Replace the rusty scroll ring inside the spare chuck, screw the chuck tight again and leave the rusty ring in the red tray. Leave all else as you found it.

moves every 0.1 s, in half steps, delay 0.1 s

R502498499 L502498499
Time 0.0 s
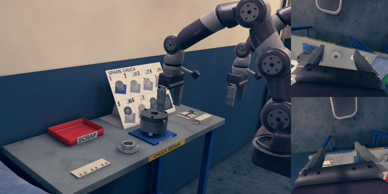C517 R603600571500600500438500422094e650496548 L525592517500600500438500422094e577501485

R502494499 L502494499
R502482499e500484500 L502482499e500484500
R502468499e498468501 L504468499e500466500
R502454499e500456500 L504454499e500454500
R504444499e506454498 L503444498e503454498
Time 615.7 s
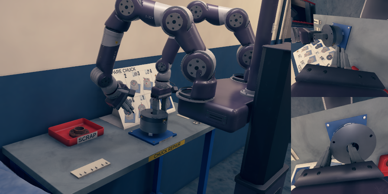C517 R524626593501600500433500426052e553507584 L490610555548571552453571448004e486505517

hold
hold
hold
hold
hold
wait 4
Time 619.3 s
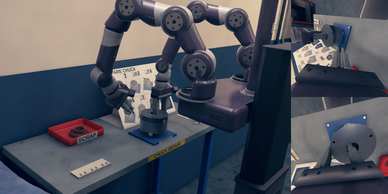C517 R524626593501600500433500426052e553507584 L490610555548571552453571448004e486505517

hold
hold
hold
hold
hold
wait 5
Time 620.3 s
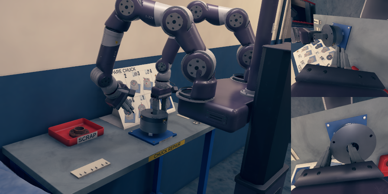C517 R524626593501600500433500426052e553507584 L490610555548571552453571448004e486505517

hold
hold
hold
hold
hold
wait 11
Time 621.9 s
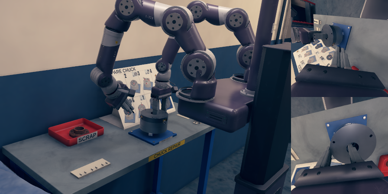C517 R524626593501600500433500426052e553507584 L490610555548571552453571448004e486505517

hold
hold
hold
hold
hold
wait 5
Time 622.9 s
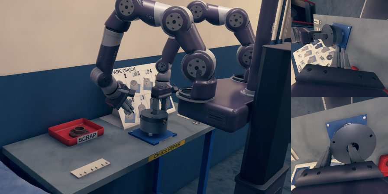C517 R524626593501600500433500426052e553507584 L490610555548571552453571448004e486505517

hold
hold
hold
hold
hold
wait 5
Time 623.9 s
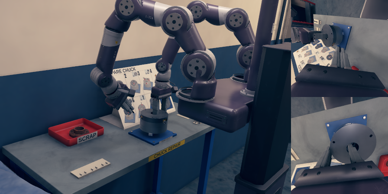C517 R524626593501600500433501426052e553507584 L490610555548571552453571448004e486505517

hold
hold
hold
hold
hold
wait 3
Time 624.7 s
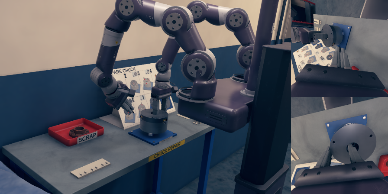C517 R524626593501600500433500426052e553507584 L490610555548571552453571448004e486505517

hold
hold
hold
hold
hold
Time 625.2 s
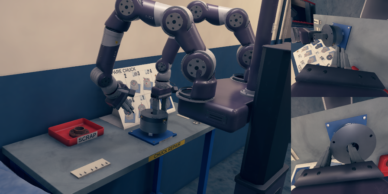C517 R524626593501600500433500426052e553507584 L490610555548571552453571448004e486505517

hold
hold
hold
hold
hold
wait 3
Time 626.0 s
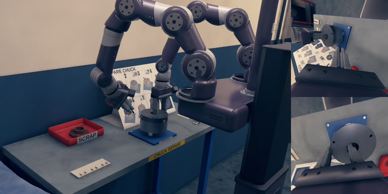C517 R524626593501600500433500426052e553507584 L490610555548571552453571448004e486505517

hold
hold
hold
hold
hold
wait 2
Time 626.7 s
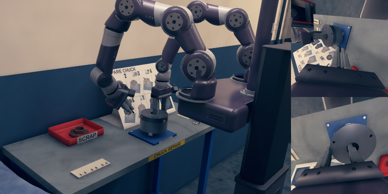C517 R524626593501600500433500426052e553507584 L490610555548571552453571448004e486505517

hold
hold
hold
hold
hold
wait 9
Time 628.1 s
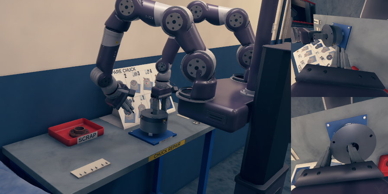C517 R524626593501600500433500426052e553507584 L490610555548571552453571448004e486505517

hold
hold
hold
hold
hold
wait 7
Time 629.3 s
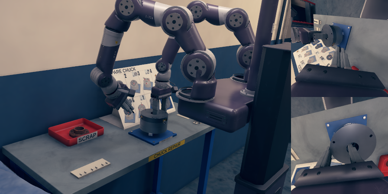C517 R524626593501600500433500426052e553507584 L490610555548571552453571448004e486505517

hold
hold
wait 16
R504498502
hold
hold
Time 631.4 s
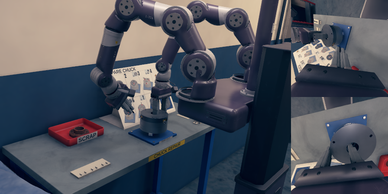C517 R524626593501600500432500426052e553507584 L490610555548571552453571448004e486505517

hold
hold
hold
hold
hold
hold
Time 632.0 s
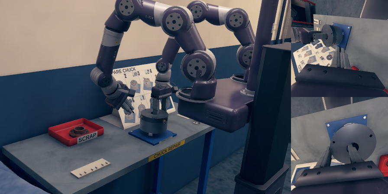C517 R524626593501600500433500426052e554506584 L490610555548571552453571448004e486505517

hold
hold
hold
hold
hold
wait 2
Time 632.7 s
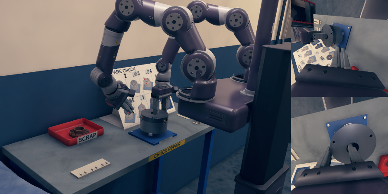C517 R524626593501600500433501426052e554506584 L490610555548571552453571448004e486505517

hold
hold
hold
hold
hold
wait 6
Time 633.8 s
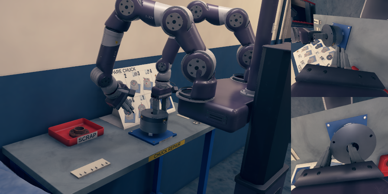C517 R524626593501600500433501426052e553507584 L490610555548571552453571448004e486505517

hold
hold
hold
hold
hold
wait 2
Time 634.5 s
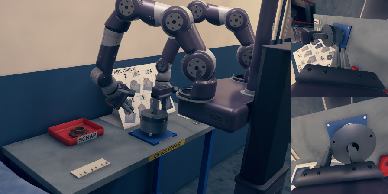C517 R524626593501600500433501426052e554507584 L490610555548571552453571448004e486505517

R503496500
hold
R501494499
hold
hold
hold
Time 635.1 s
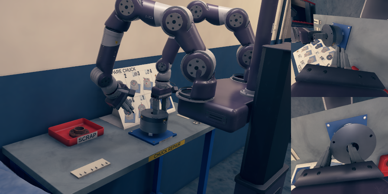C517 R524626593501600500432501426052e554506584 L490610555548571552453571447004e486505517

hold
hold
hold
hold
hold
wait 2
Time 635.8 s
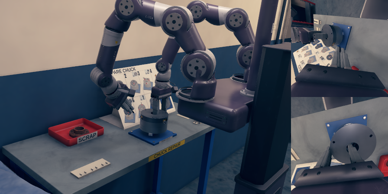C517 R524626593501600500433501426052e554506584 L490610555548571552453571448004e486505517

hold
hold
hold
hold
hold
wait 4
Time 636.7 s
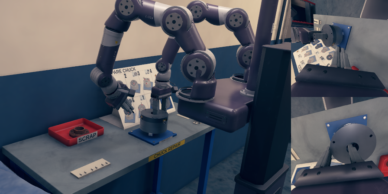C517 R524626593501600500433501426052e553506584 L490610555548571552453571448004e486505517

hold
hold
hold
hold
hold
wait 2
